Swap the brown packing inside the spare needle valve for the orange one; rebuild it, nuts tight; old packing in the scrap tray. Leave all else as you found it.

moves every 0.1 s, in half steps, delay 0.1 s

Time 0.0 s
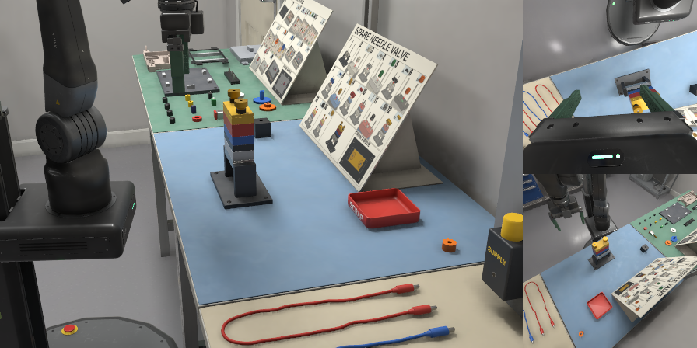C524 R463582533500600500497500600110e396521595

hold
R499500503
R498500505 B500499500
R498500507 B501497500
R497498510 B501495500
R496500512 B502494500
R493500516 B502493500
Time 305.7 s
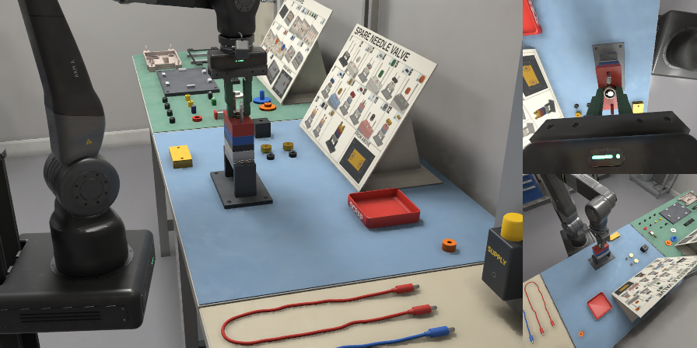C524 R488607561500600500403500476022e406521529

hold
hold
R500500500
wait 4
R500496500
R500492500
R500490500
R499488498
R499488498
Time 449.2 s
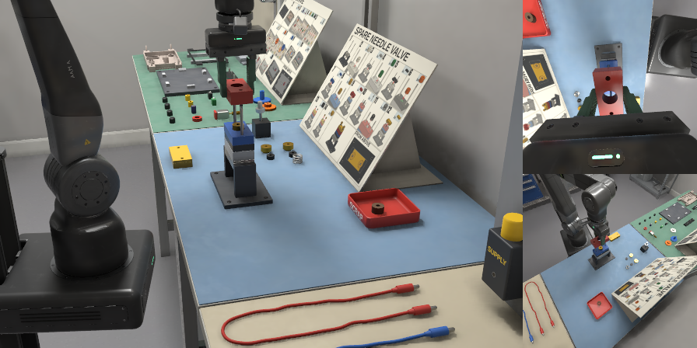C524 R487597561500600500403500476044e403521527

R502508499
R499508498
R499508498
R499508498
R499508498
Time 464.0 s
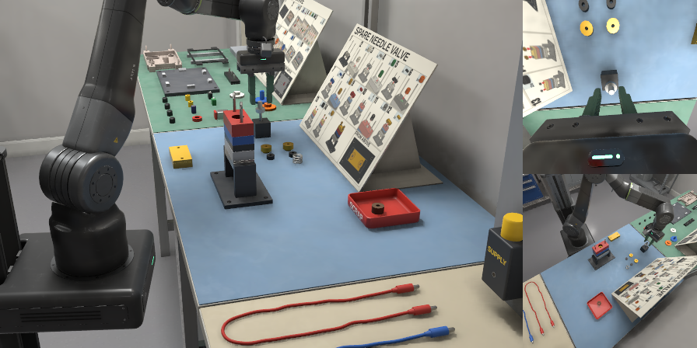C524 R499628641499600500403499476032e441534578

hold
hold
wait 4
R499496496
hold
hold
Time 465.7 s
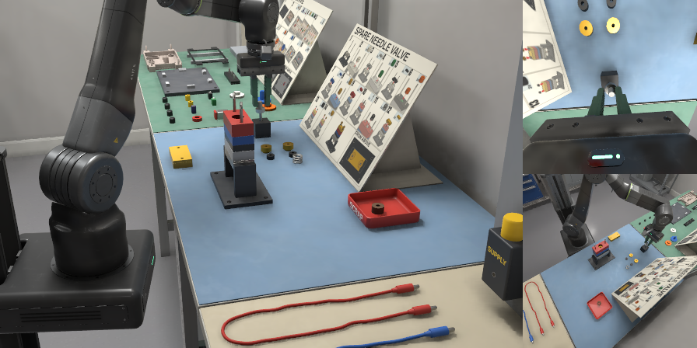C524 R499629640499600500403499476020e441534578

R499498498500500500493
R499498498500500500495
hold
R499498496500500500496
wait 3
R499496498
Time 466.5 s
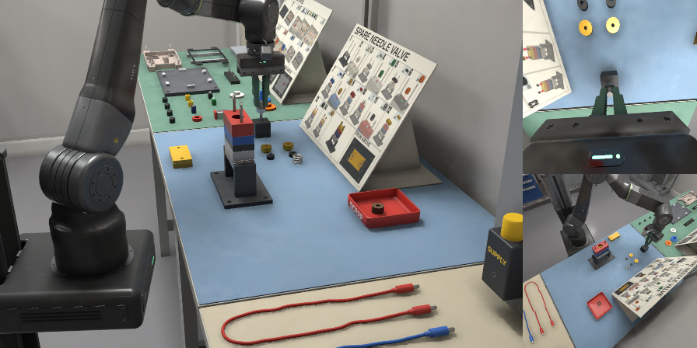C524 R499629641499600500403499476011e441534578

R499490498
R499486498
R499486498
R499486498
R499486498
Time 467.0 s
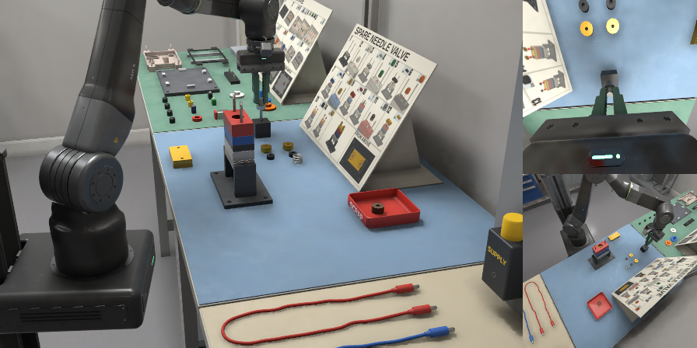C524 R499626641499600500403499476011e440534578

R499486498
R499488498
R499488498
R499488498
R499488498
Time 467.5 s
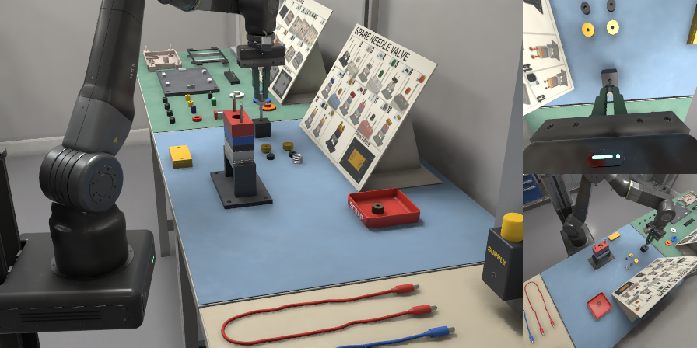C524 R499623641499600499403499476011e440534577

R499488498
R499486498
R499486498
R499486498
R499486496
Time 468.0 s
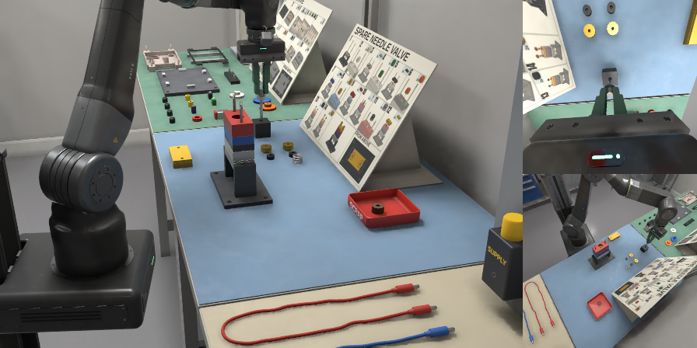C524 R499620641499600499403499476011e440533576

R499484496
R499486496
R497486499
R498486501
hold
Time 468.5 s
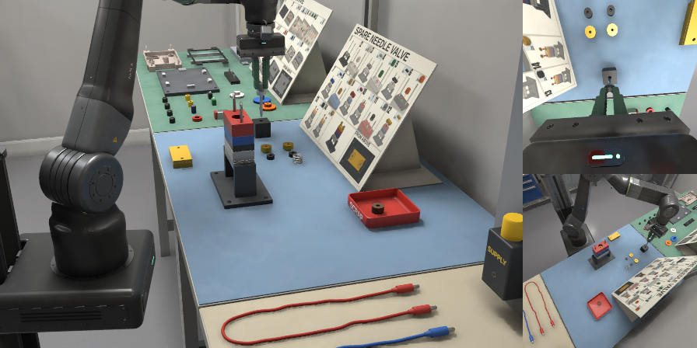C524 R499617641499600499403499476011e439533575

R499494498
hold
hold
hold
R499492496
R499484496
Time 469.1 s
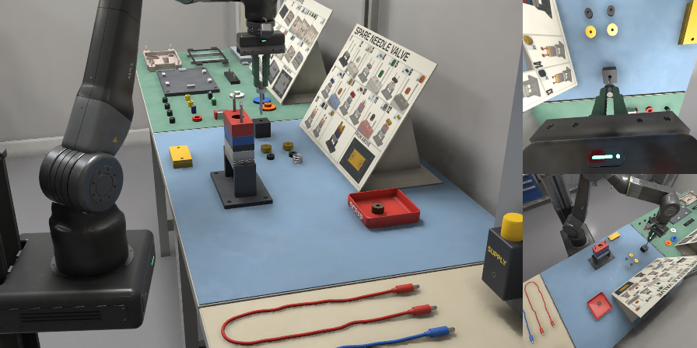C524 R499616641499600499403499476011e439533575

R499470496501500497500
R499460496
R496450484
R496444467
R491442445
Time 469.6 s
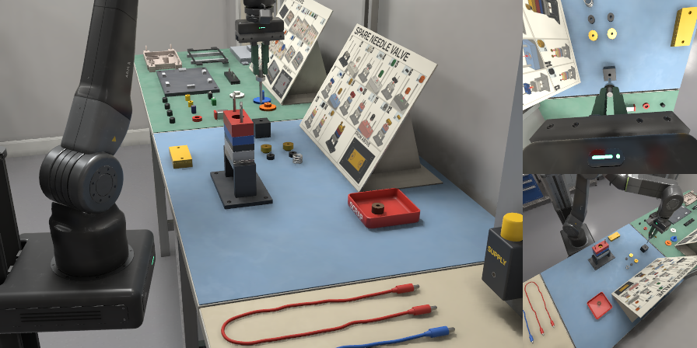C524 R499606638500600500403500476011e437531572

R490444431
R489444423
R486444422
R488442421
R489442423
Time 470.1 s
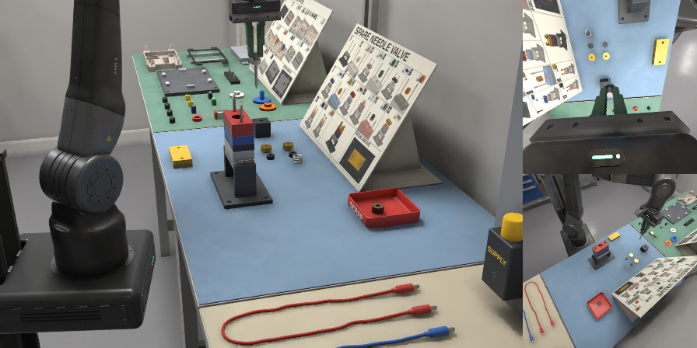C524 R496591620500600500403500476011e430525557

R491442422
R491444422
R488446421
R487450419
R487458413
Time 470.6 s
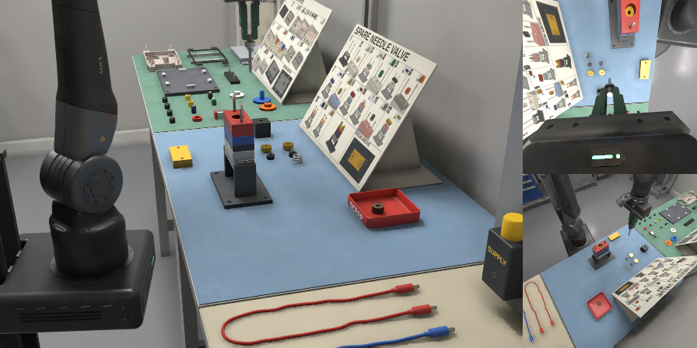C524 R493576599500600500403500476011e421521543

R488466408
R487476406
R486486404
R487494406
R486506411
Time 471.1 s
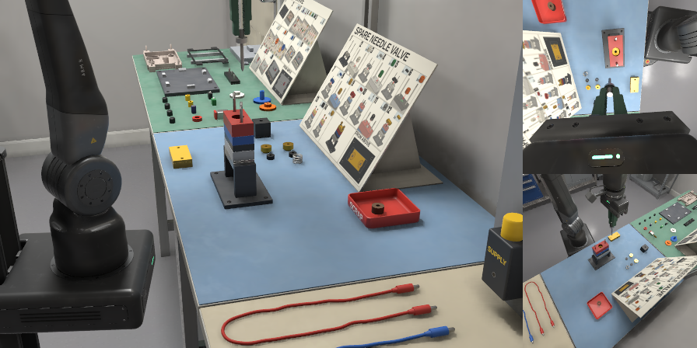C524 R489570574500600500403500476011e409521531

R489532429
R496556452
R500566478
R500562496
R498550501
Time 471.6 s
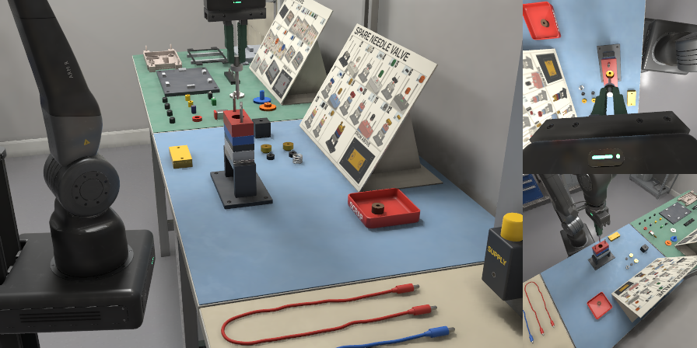C524 R487581560500600500403500476011e401521527

R500536500
R499524498
R499516498
hold
R500502500
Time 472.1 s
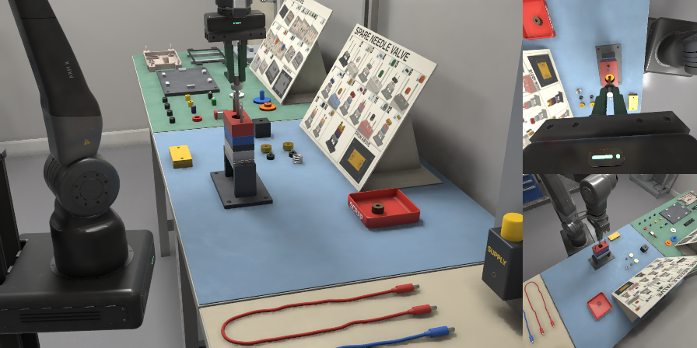C524 R487589560500600500403500476011e402521527

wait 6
R500500500
hold
hold
R500500500
R501500502
R501502502
hold
R500504500
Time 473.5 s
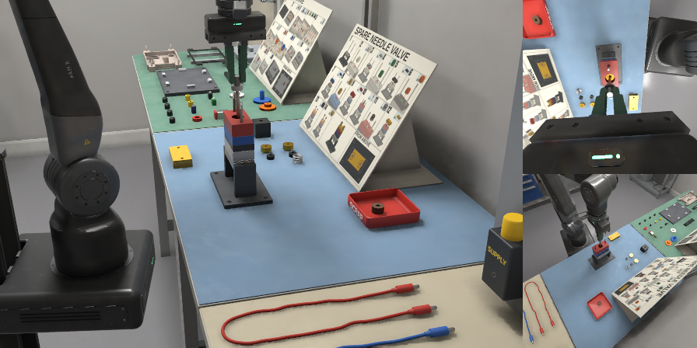C524 R487590561500600500403500476011e402521527

R499506498
R501508497
R502508499
R503508501
R501508502
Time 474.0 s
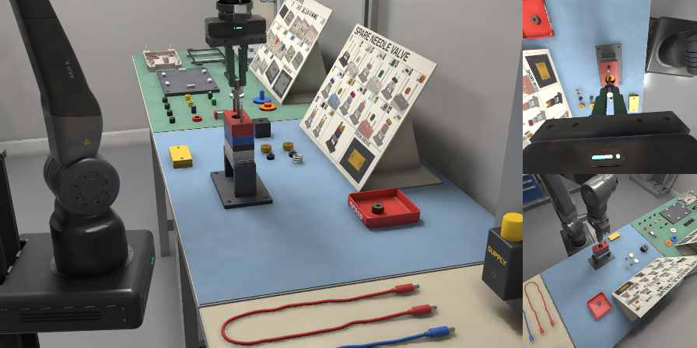C524 R488592561500600500403500476011e402521527

R500508500
R499508498
R499508498
R502508499
R502508499
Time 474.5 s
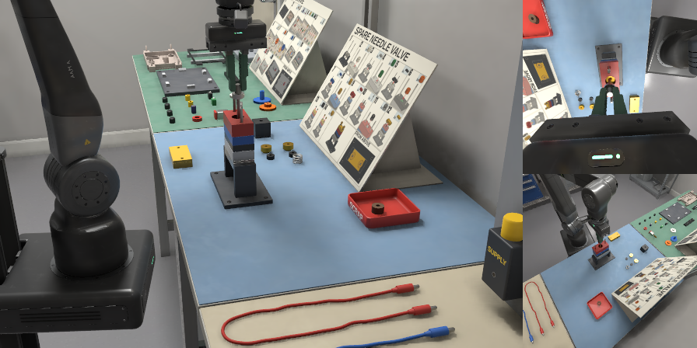C524 R488594561500600500403500476011e403521527

R500508500
R500510500
R500510500
R500508500
R499508498
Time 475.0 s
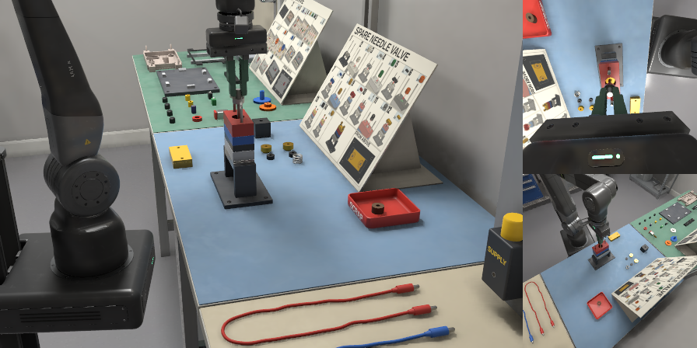C524 R488597561500600500403500476011e403521528

R499508498
R497508499
R500508500
R500508500
R500508500
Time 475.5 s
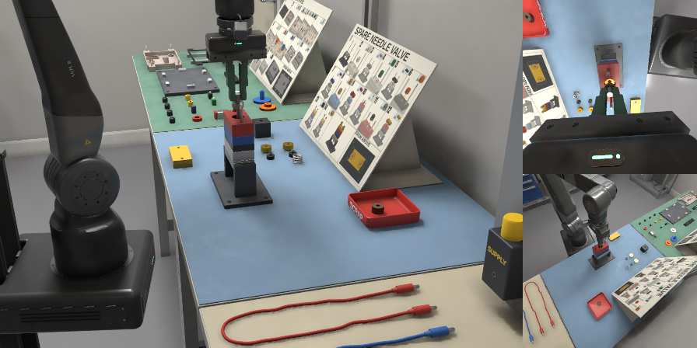C524 R488599561500600500403500476011e403521528

R499508498
R499510498
R500510500
R500508500
R500508500
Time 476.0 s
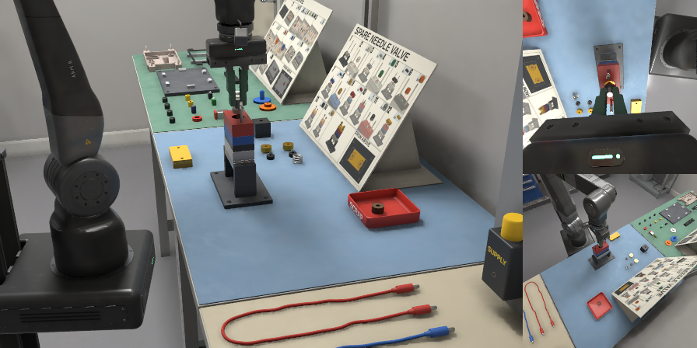C524 R488602561500600500403500476011e404521528

R500508500
R500508500
R500508500
R501508502
R501508502
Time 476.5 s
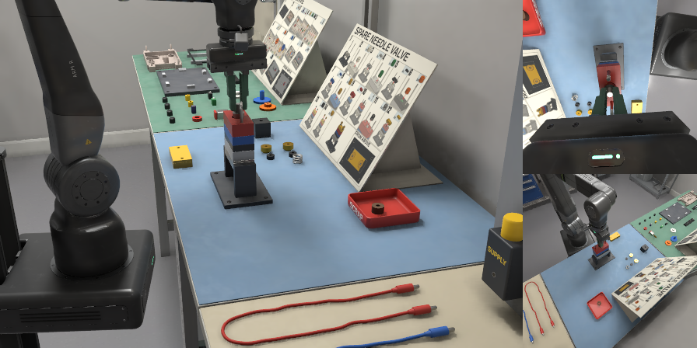C524 R488604561500600500403500476011e405521529

R500508500
R500510500
R500510500
R499508498
R499508498
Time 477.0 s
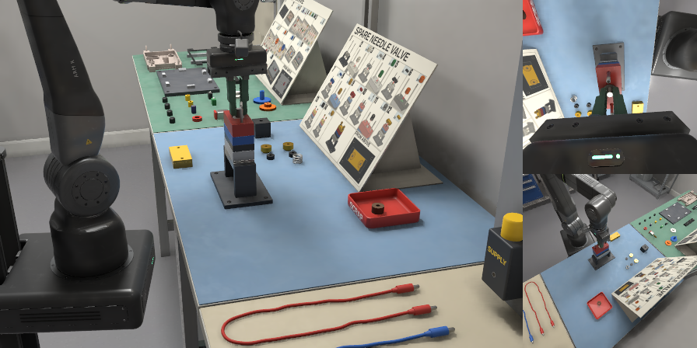C524 R488607561500600500403500476011e405521529

R499508498
R500508500
R500500500
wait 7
R500502500
hold
hold
hold
R500504500
hold
hold
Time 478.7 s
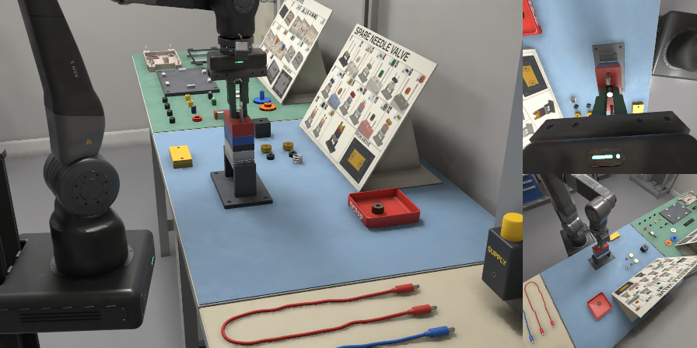C524 R488608561500600500403500476011e406521529

R500502500
hold
hold
R500502500500500500523
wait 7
R499492498
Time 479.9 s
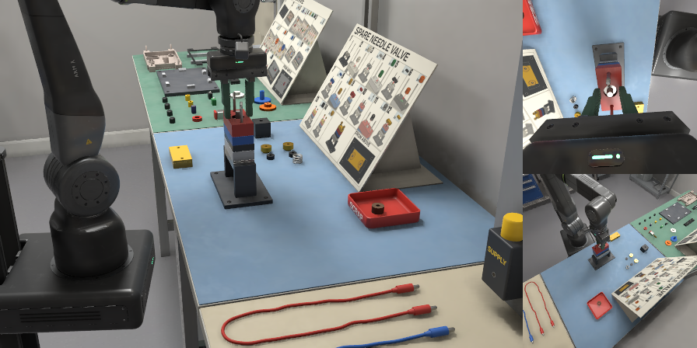C524 R488608561500600500403500476034e406521529

R501482497
R501468497
R501454497
R507440506
R516438519
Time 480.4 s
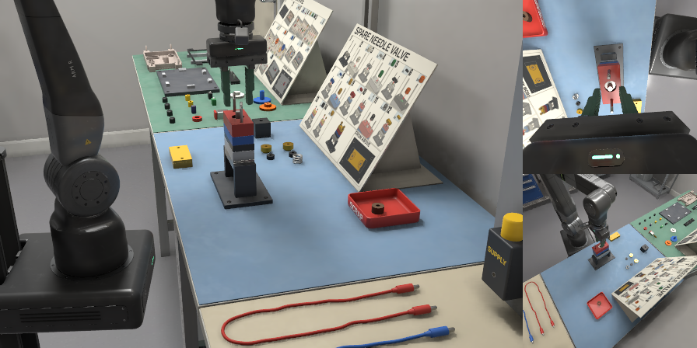C524 R488600560500600500403500476034e404521528

R534462543
R552488561
R562502570
R561506568
R558516565
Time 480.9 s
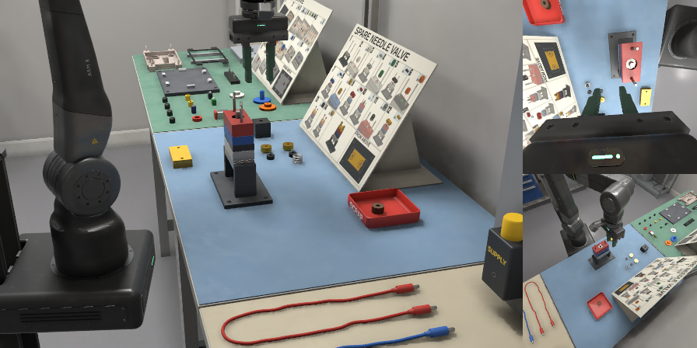C524 R500593574500600499403500476034e415521535

R556528562
R549546554
R539562545
R530574533
R527580526
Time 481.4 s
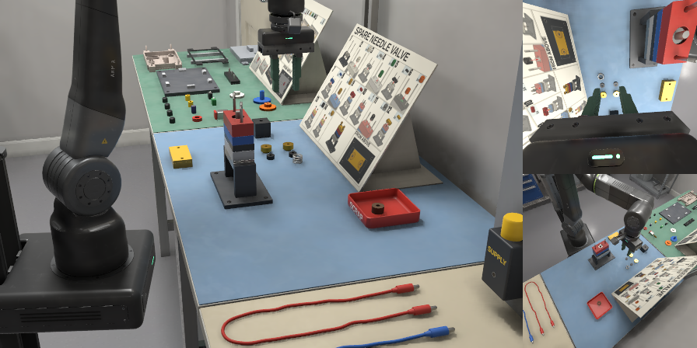C524 R514605589500600499403500476034e432523548

R523584521
R521586520
R517586517
R513586512
R507580506
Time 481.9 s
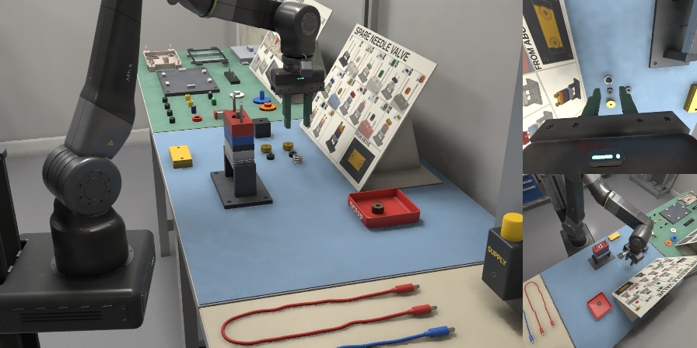C524 R520629595500600500403500476034e444528558

R501572502
R499558498
R499546498
R499530498
R499518498
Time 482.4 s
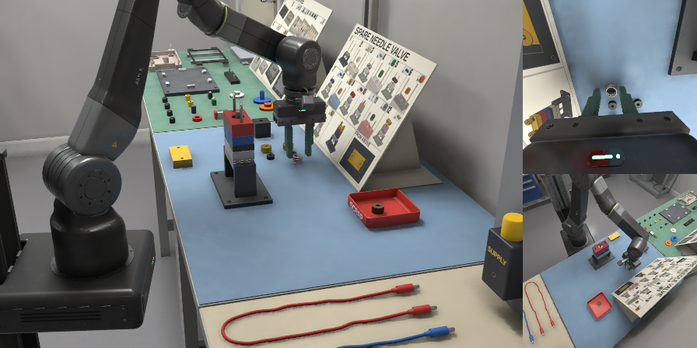C524 R520646596500600500403500476034e452533564

hold
hold
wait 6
R497498497
hold
hold
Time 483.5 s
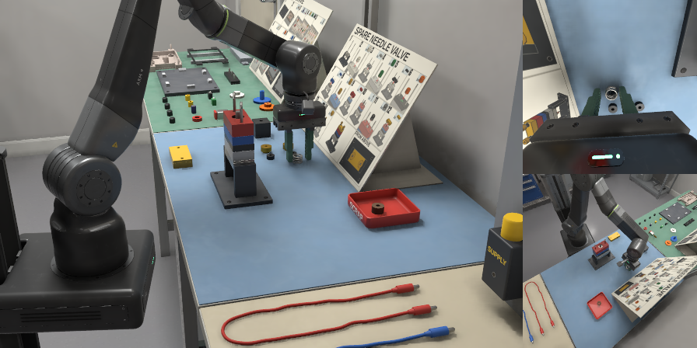C524 R521647595500600500403500476034e453533564

hold
R497496499
R493494498500500500497
hold
hold
R499498498
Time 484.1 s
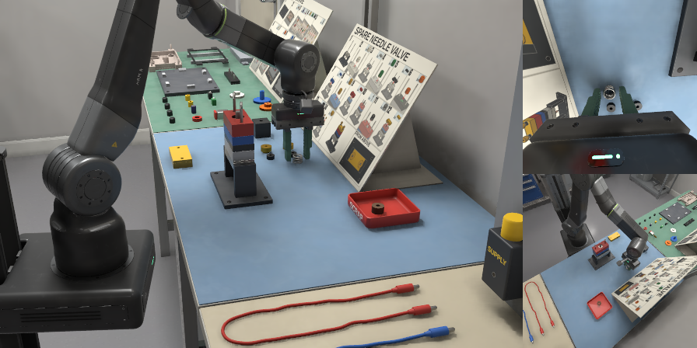C524 R520646595500600500403500476034e452533564

hold
R499498498500500500497
hold
R497498499500500500497
hold
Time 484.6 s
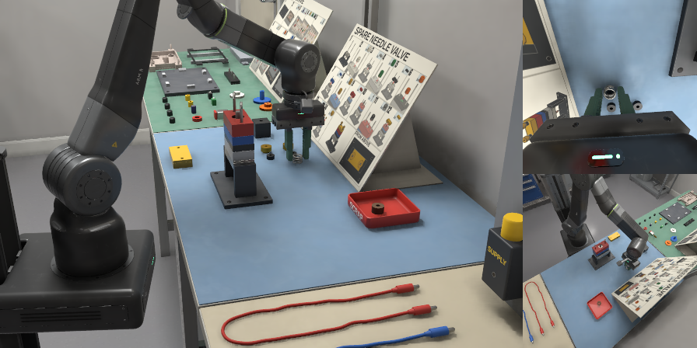C524 R520646595500600500403500476025e452533564

R497498499500500500497
hold
R499500498502500499497
hold
R499500498500500500500
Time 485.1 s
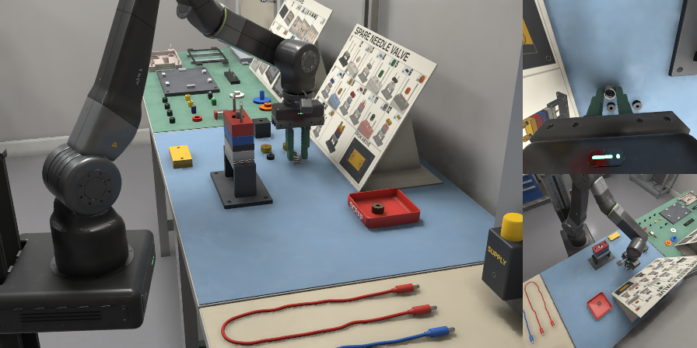C524 R520646595500600500403500476022e452533564

hold
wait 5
R499490498
R497478499
R497462499
R497448499
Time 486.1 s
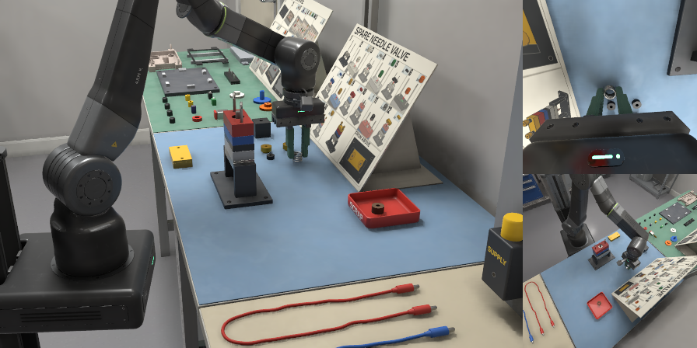C524 R520644595500600500403500476022e451532563

R499432496
R496418495
R493412488
R489410478
R481412469
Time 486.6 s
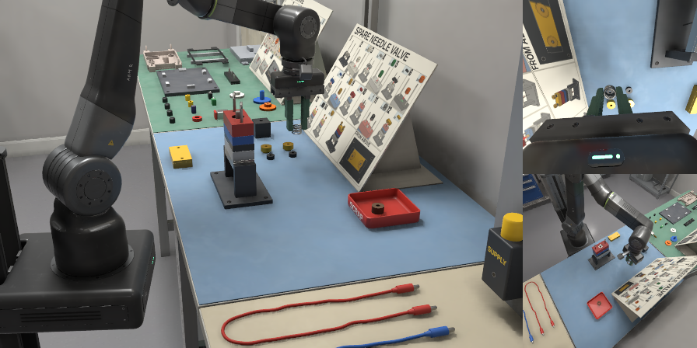C524 R519626594500600500403500476022e444528557

R473416463
R467420459
R466424457
R462428453
R456434448
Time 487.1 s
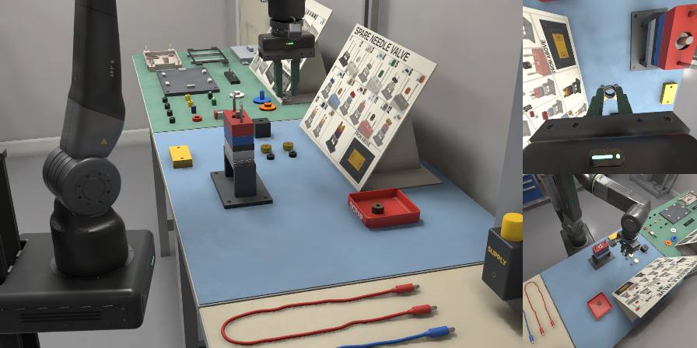C524 R512603585500600500403500476022e430523546

R447450441
R438470436
R433482434
R432492436
R442510445
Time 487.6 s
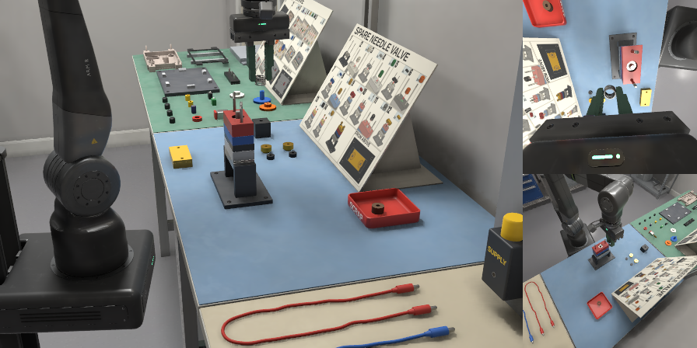C524 R497592569500600500403500476022e413521533

R455526457
R476538477
R493542492
R502536499
R503522501
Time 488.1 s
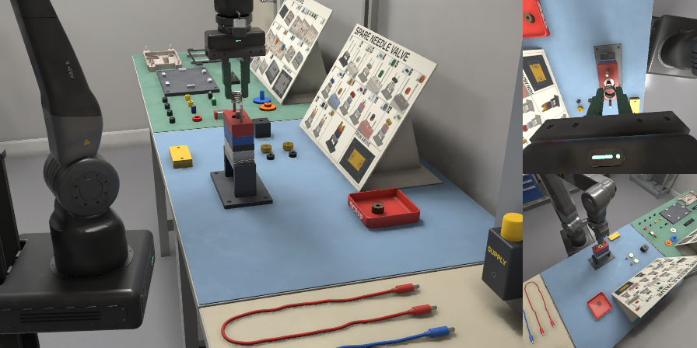C524 R487599560500600500403500476022e403521527

R500510500
hold
hold
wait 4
R503500501
hold
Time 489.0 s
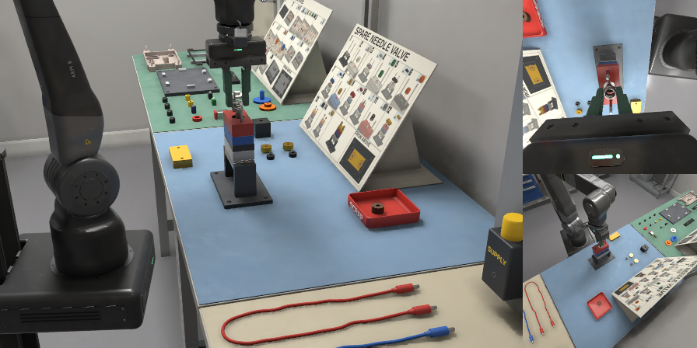C524 R487602560500600500403500476022e404521528

hold
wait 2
R500500500
R499502503
hold
R501502502
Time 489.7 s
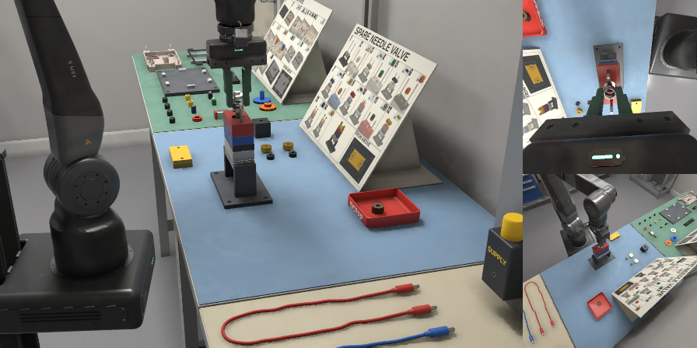C524 R488602561500600500403500476022e404521528

R502504499
R502506499
R499506498
R499506498
R499506498
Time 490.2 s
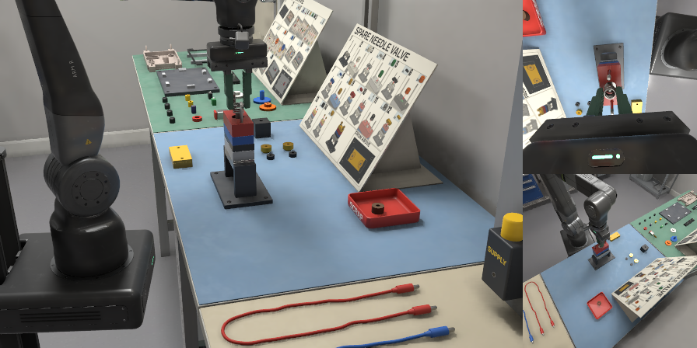C524 R488604561500600500403500476022e405521529

R500506500
R500506500
R500506500
R499506498
R499506498
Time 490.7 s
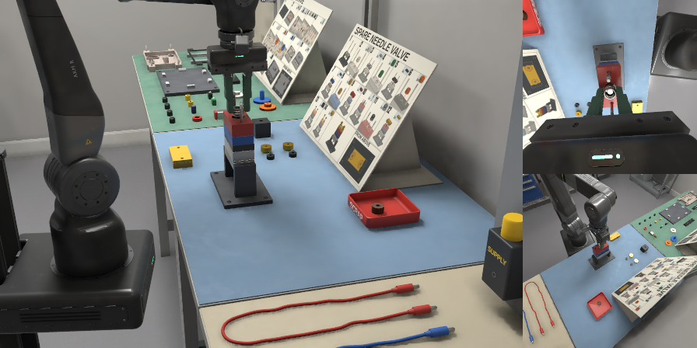C524 R488605561500600500403500476022e405521529

R500506500
R501506502
R500504500
R500504500
R500506500
